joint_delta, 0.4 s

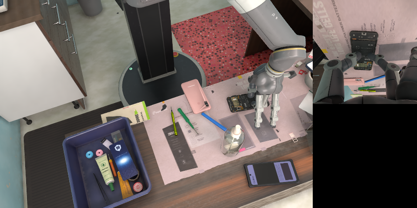R joints -6 63 31 87 148 -60 -94, 583 235 30, -4 -17 -99, 98 -17 -1, 17, tips 0 -22 175, 30 122 159, 0 18 177, -30 122 159. Torso joints 806. Camera 998 -198 930, -51 7 -86, 31 95 -11

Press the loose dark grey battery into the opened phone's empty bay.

R499500500501499501501512t500494502i500502498m500506501r500502498
